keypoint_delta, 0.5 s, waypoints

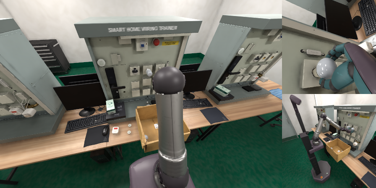R 194 435 739, -20 -1 98, 87 46 18, 52, tips 15 13 124, 24 80 125, 5 80 126, -10 43 56, -22 42 51. Base. Head -12 43. Camera 950, 0 68 73, 100 0 0

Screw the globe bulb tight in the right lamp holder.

R502498500486583497515423503t500491500i500510500m501510500r500498508l501498507
